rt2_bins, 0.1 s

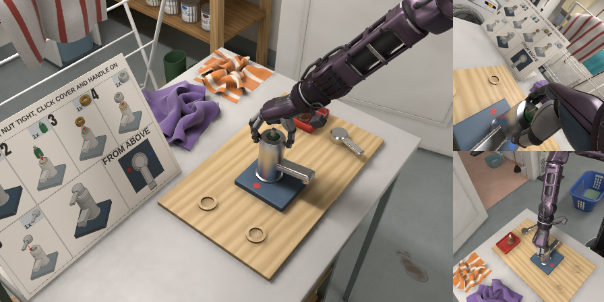R 427 -481 995, 0 0 -100, 98 -18 0, 55, tips 13 5 105, 20 73 106, 5 74 106, -9 36 47, -19 36 43. Base. Camera 427 247 1683, 9 -70 -71, -99 -14 1

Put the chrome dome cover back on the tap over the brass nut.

0 127 127 135 128 128 128 31 128 129 128 128 126 128 128 126 128 128 127 129 128 128 128 128 128 128
